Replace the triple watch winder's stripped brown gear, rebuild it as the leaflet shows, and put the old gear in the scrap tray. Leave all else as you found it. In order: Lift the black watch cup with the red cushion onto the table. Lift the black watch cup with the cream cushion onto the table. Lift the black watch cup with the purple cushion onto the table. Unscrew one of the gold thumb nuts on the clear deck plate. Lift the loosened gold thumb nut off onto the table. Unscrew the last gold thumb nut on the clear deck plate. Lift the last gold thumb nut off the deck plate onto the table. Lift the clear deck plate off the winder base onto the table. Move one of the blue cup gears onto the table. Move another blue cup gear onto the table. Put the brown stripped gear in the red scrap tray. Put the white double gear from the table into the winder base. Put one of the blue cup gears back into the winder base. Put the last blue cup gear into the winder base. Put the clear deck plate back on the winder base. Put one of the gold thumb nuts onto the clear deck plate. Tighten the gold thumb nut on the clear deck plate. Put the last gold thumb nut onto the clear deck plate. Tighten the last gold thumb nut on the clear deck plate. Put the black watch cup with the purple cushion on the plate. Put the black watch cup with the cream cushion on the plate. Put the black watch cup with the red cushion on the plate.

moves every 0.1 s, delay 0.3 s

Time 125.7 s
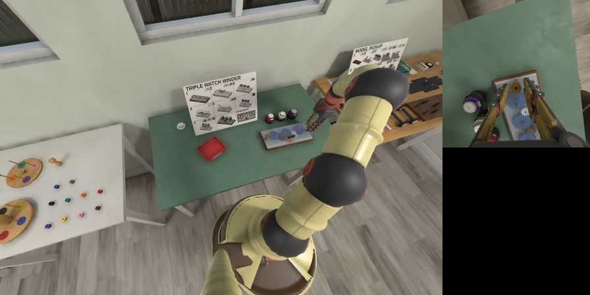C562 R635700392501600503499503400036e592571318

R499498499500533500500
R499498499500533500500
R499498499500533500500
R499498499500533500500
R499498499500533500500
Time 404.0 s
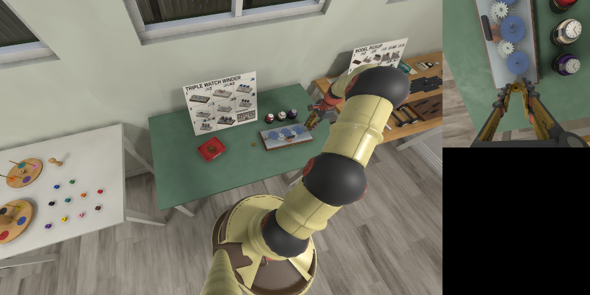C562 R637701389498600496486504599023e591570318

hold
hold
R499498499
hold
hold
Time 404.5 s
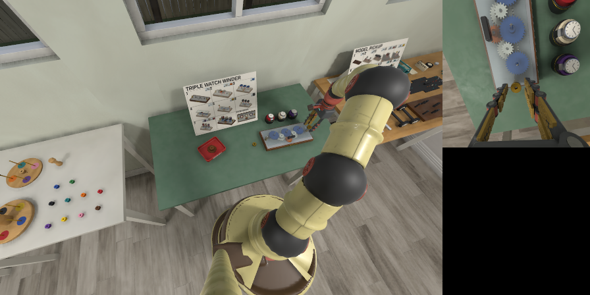C562 R637701389498600496487504599040e591570318

R499496499
R499493498
R499490498
R499489498
R499486499
R499483499500499500500
R497482498500496500500
R495485497500492500500
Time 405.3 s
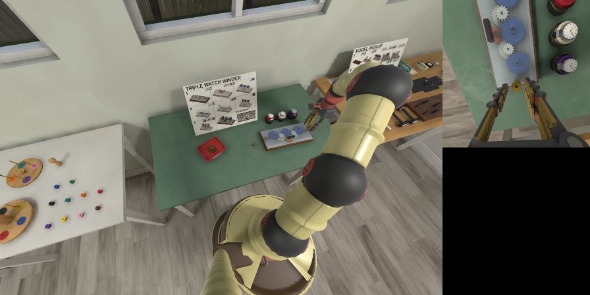C562 R637698389498600496487504599040e591569317

R492489497500487500500
R490491498500483500500
R486494496500480500500
R482497495500480500500
R481498494500480500500
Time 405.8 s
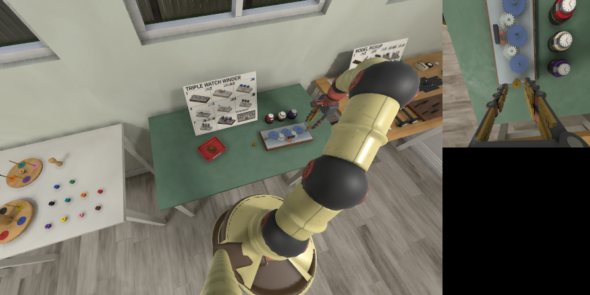C562 R635691389499600496477503597040e589565315

R482497494500480500500
R483497494500480500500
R483498495500480500500
R483499495500480500500
R483499494499480501500
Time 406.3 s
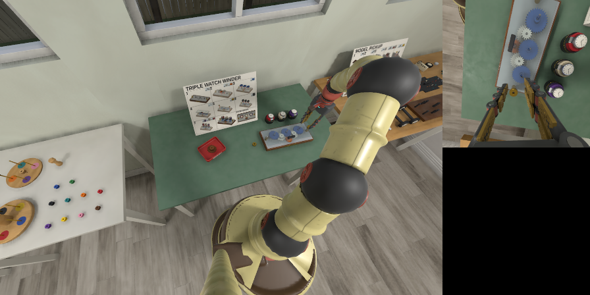C562 R628690387500600496445504584040e585561313

R483499494499481501500
R483499495500481500500
R483499495500480500500
R483497495500480500500
R483497495500480500500
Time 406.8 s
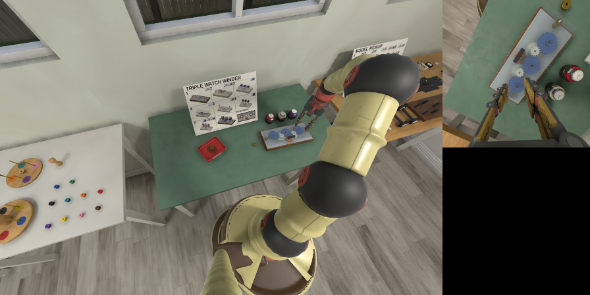C562 R620690386501600496420504560040e581559311

R482498494500480500500
R482498494500480500500
R482498493500481500500
R482498494500481500500
R482498495500480500500
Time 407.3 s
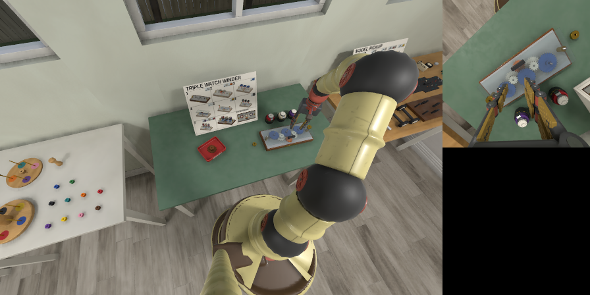C562 R612690384503600496404504529040e577556310

R482499495500480501500
R482499495500480501500
R483498495500480500500
R483498494500480500500
R482498495500481500500
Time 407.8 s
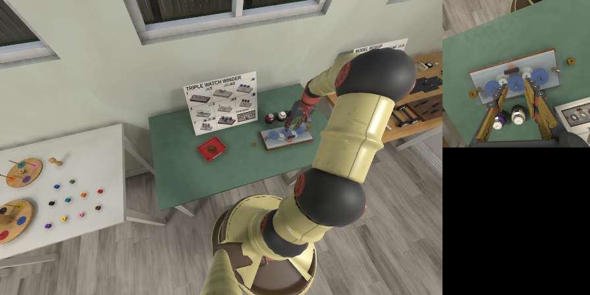C562 R603690383504600498400504494040e573554308

R482497496500481500500
R482498496500480500500
R483498495500480500500
R482499494500480500500
R483498494500480500500
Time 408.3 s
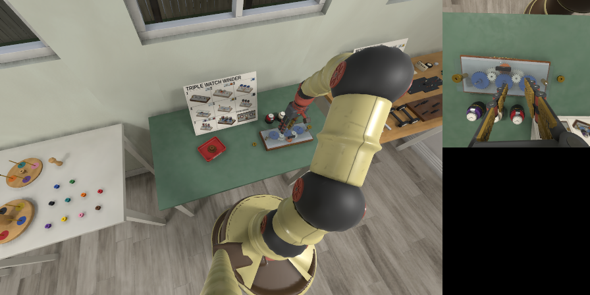C562 R594690381505600499408504461040e568552306

R482498494500480501500
R483498495500481501500
R483499494500481500500
R484499494500480500500
R484499494500480500500
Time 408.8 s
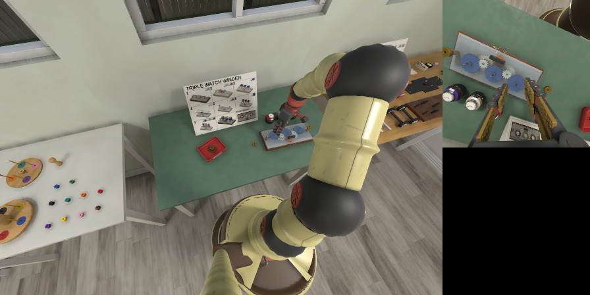C562 R585690379505600501427504431040e565550304

R484499495500480500500
R483499495500480500500
R483498495500480501500
R483498495500481501500
R484498495500481500500
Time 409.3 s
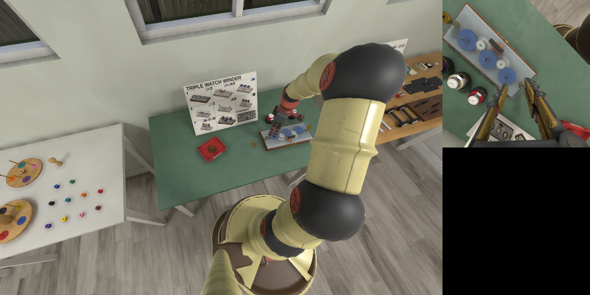C562 R576690377505600502455504411040e561549303

R484499495500480500500
R483498495500480500500
R483498495500480501500
R483498494500480501500
R483499493500480500500
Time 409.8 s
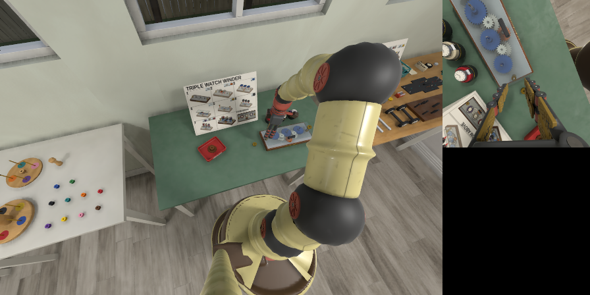C562 R568690375503600503488504401040e557548301

R483499494500481500500
R484500495500481500500
R487502496500480501500
R489505497500480501500
R492507497500480501500
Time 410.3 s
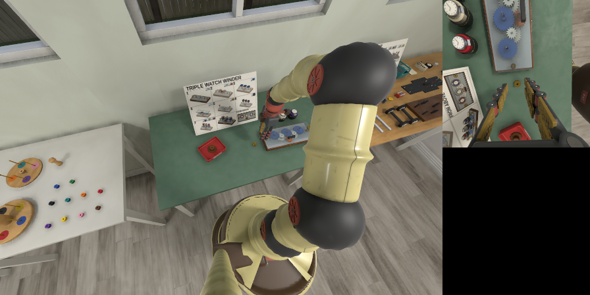C562 R559690372502600504522504403040e553547299

R495510497500480500500
R497513496500480500500
R499515498501481500500
R501515500501481500500
R502515499500480500500
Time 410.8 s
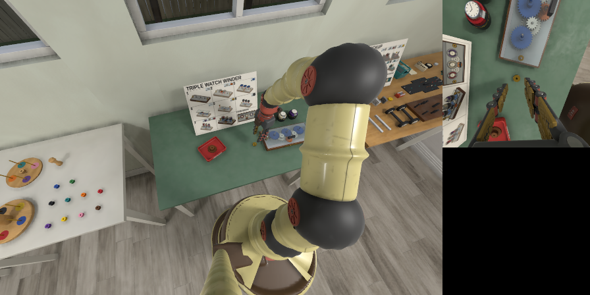C562 R553694370500600504554503416040e552548300

R501515498500481500500
R500516499500484500500
R500515500501488500500
R501515500
R501515499500498500500
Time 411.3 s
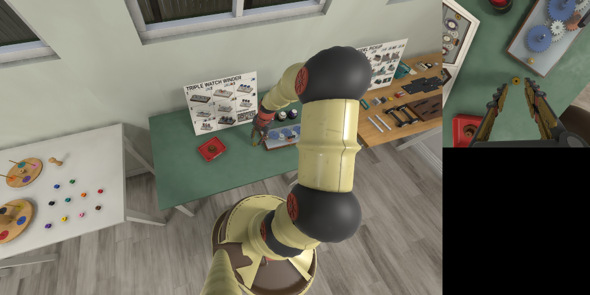C562 R553702369499600504579503439040e552552305

R501515499
R501514498
R501510498
R500505499
hold
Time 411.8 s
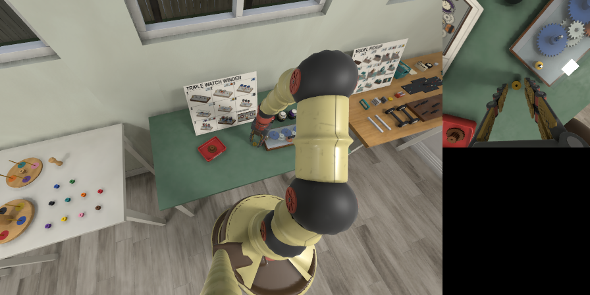C562 R553711369498600504586503449040e552557311

hold
R501499499
hold
hold
hold
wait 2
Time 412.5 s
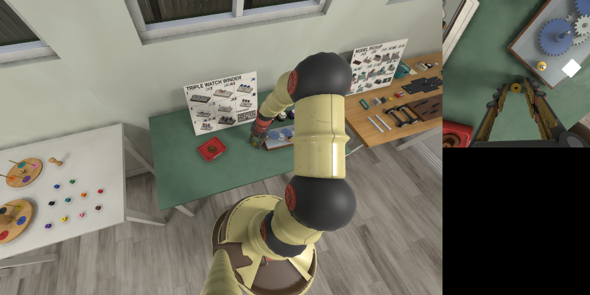C562 R553714369499600504586503448040e552559313

hold
R501498499
hold
hold
hold
R500500499500500501479
R499501499
R499501499500500500500
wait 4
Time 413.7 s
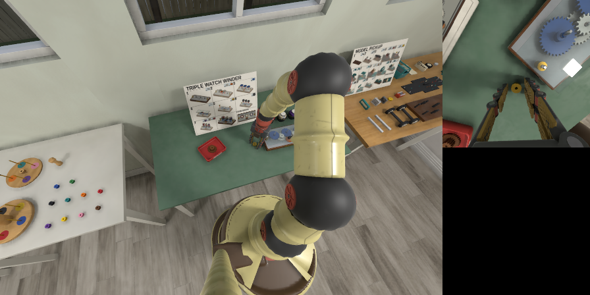C562 R553715369498600504586504448038e552559313

hold
R500498499500500500494
hold
hold
hold
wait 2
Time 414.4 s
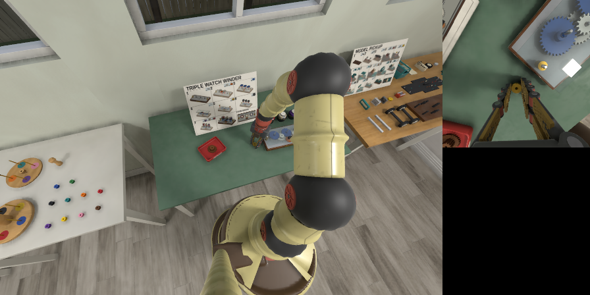C562 R553715369498600504586503448023e552559313

hold
R501497499
R501494499
R501489499
R501485498
R501479499
R501475500
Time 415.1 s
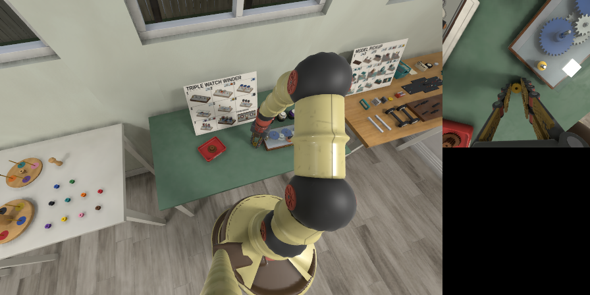C562 R553713369498600504586504448023e552559312

R501471500
R501470499
R503471500
R507475502
R515484504
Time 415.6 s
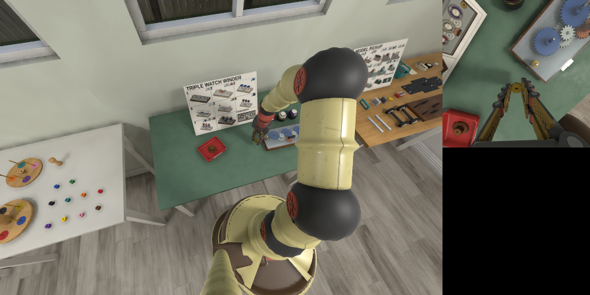C562 R553703369498600504586504448023e552553306

R522492507
R525496509
R525496509
R523496507
R520497506
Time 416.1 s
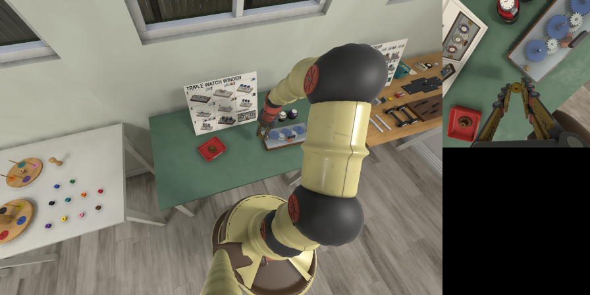C562 R560694372498600504586504448023e554549302

R515501504
R509504503
R505506501
R502506500
R501505498
